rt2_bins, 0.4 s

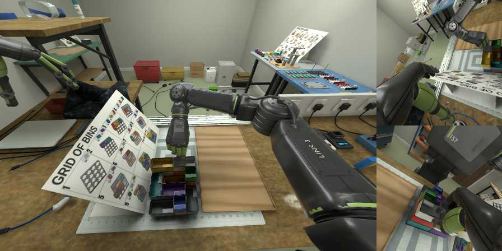R 375 6 129, -16 0 -99, -98 10 16, 5, tips 15 32 125, 15 60 126, 7 44 69, -10 41 62, -22 39 56. L 397 337 387, 0 0 -100, -69 72 0, 96, tips 15 12 123, 21 -106 124, 4 -106 125, -13 -107 122, -28 -104 102. Base. Camera 106 0 542, 72 -3 -69, -4 -100 0

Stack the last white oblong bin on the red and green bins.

0 128 130 153 128 128 128 245 128 128 128 128 128 128 127 128 131 128 128 129 128 128 130 128 128 128 128 128 128 0 128 128 128 128 128 128 128 128 128 128 128 128 128 128 128 128 128 128
